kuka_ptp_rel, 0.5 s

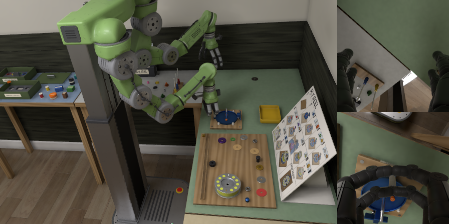R joints -51 15 10 84 128 137 66, 364 158 48, 2 2 -100, -40 92 1, 0, tips 19 -7 131, 18 6 131, -18 6 128, -18 -6 128. L joints 49 -27 89 52 116 152 -158, 331 485 179, 0 0 -100, 70 -71 0, 126, tips 18 74 147, 18 -74 147, -18 -74 147, -18 74 147. Torso joints 748. Base. Camera 538 -1178 1041, -24 78 -58, 97 21 -12

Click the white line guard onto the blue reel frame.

R: PTP_REL {A1 -0.02, A2 -0.44, A3 2.35, A4 0.64, A5 -3.39, A6 4.68, A7 -3.36}
R: SET_thumb({thumb_x 0.0, thumb_y -1.8, thumb_z 1.0})
R: SET_index({index_x 0.0, index_y 1.2, index_z 0.1})
R: SET_middle({middle_x 0.0, middle_y 1.6, middle_z 0.0})
R: SET_ring({ring_x 0.0, ring_y -1.0, ring_z -0.6})
L: PTP_REL {A1 0.03, A2 -0.47, A3 0.29, A4 0.29, A5 -0.04, A6 0.07, A7 -0.08}
